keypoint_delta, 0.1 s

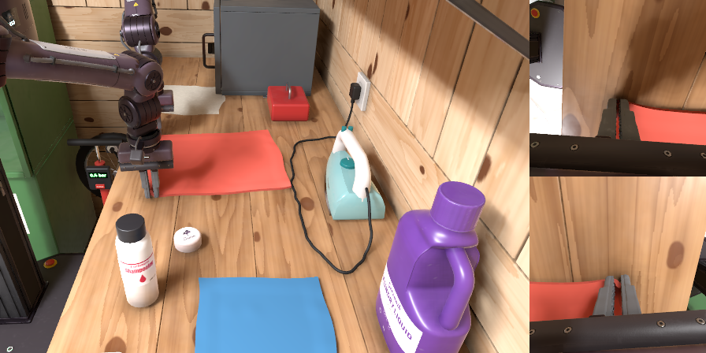R -235 570 778, 1 100 0, -98 1 -17, 8. L -287 570 1064, 1 100 -1, 99 0 17, 4. Camera 584, 2 55 83, 100 -4 0

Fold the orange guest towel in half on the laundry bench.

R499504499491500498507499501 L499504500493501500502501501
